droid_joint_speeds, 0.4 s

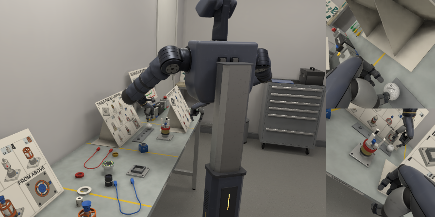R joints 65 44 -103 112 -137 36 -152, 432 -66 125, 1 0 -100, 53 85 1, 16, tips 15 25 124, 15 69 126, 7 43 74, -10 40 66, -21 39 60. L joints 42 32 -48 64 69 -50 -33, 625 208 81, -1 0 -100, -70 71 1, 12, tips 15 -28 125, 15 -66 125, 7 -43 74, -10 -40 66, -22 -40 59. Torso joints 890. Base. Camera -1066 547 632, 93 -24 -26, -24 -97 2

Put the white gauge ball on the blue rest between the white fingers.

[0.00, 0.00, 0.00, 0.00, 0.00, 0.00, 0.00, 0.83, 0.000, 0.000, 0.000, 0.000, 0.000, 0.000, 0.000, 0.000, 0.000, 0.000, 0.000, 0.000, 0.000, 0.000, 0.000, -0.02, -0.06, 0.00, -0.13, 0.02, 0.06, -0.10, 0.74, 0.000, 0.033, 0.000, 0.000, -0.032, 0.000, 0.000, 0.000, 0.000, 0.000, 0.000, 0.000, 0.000, 0.000, 0.000, 0.000, 0.000, 0.000, 0.000]
